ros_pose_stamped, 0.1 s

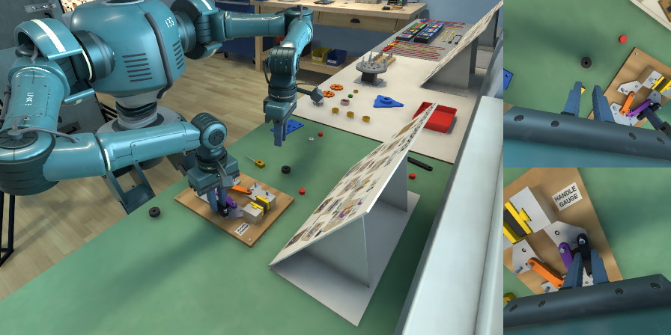R 407 -106 850, 0 0 -100, -21 -98 0, 15. L 438 120 936, 0 0 -100, 23 -97 0, 20. Base. Camera 796 -446 1352, -50 61 -61, 79 62 -2
right_pose: {position: {x: 0.4069, y: -0.1060, z: 0.8503}, orientation: {x: -0.994, y: 0.107, z: -0.001, w: 0.001}}
right_gripper: {position: 0.0147}
left_pose: {position: {x: 0.4377, y: 0.1203, z: 0.9361}, orientation: {x: 0.993, y: 0.118, z: -0.001, w: 0.001}}
left_gripper: {position: 0.0198}
base: {forward: 0.0000, left: 0.0000, turn_left: 0.000}

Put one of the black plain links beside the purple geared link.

right_pose: {position: {x: 0.4069, y: -0.1060, z: 0.8493}, orientation: {x: -0.994, y: 0.107, z: -0.001, w: 0.001}}
right_gripper: {position: 0.0287}
left_pose: {position: {x: 0.4377, y: 0.1202, z: 0.9366}, orientation: {x: 0.993, y: 0.118, z: -0.001, w: 0.001}}
